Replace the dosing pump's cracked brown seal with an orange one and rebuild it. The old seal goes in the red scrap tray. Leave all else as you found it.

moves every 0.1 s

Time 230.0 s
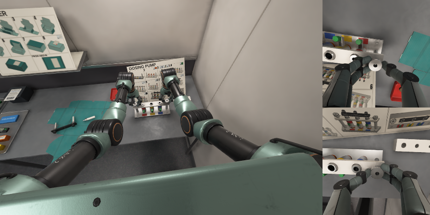C557 R508670374500600501598500522020t500481645i512518646m488519646e531601298 L452670367501600500402501479020t500519645i512481646m488482646e448601288 E493557

R499500497
Rt500507497i500494498m500493498 Lt500492497i500507498m500507498
Rt500503499i500498499m500498499 L498499497500498500500t500497499i500503499m500503499
R499499497500496500500t500499500i500501500m500501500 L498498497500496500500t500501500i500499500m500499500
R499499497500487499500t500498500i500502500m500502500 L498498497500488500500t500502500i500498500m500498500
R500500497500477499500t500497500i500503500m500503500 L499498497500477501500t500504500i500497500m500498500
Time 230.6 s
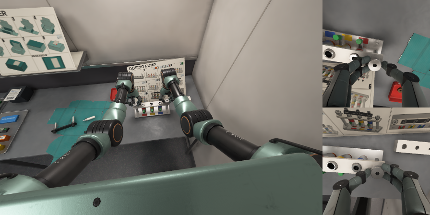C557 R508670374500600501595499530024t500480645i512520646m488521646e531601297 L452670366501600500404501471024t500520645i512479647m488479647e449601287 E493557

R500499497500464500500t500497500 L499498498500463501500m500498500
R500499497500453500500m500502500 L500498499500452500500
R500499498500449500500 L500498499500449500500
R501499498500447500500 L501499498500448500500
R501498498500448500500 L501499497501447500500
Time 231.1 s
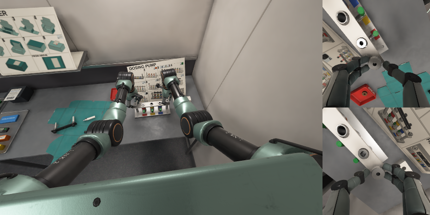C557 R508670374500600501540500591029t500477645i512523646m488524646e531602297 L452670366500600500459500409030t500523645i512476647m488477647e449601287 E493557

R501499498500449499500m500499500 L502498497501448500500
R501499499500449499500 L502498498500449500500t500501500
R501498499500448500500 L501499498500449500500
R501498499500447500500 L501499499500448500500m500499500
R501499498500447500500i500501500 L501499499500447500500t500501500
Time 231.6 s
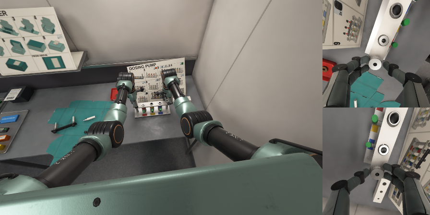C557 R508670374500600500447500585029t500477645i512523646m488523646e532602297 L453670366500600500553500415031t500524645i512476647m488477647e450602287 E493557

R501499499500448499500t500499500m500501500 L501498500500448500500
R501499499500448499500 L501499499500447501500
R500498500500448500500t500498500 L500499499500448501500
R500498500500451500500 L500499499500452500500
R501499499500470500500 L500498499501470500500
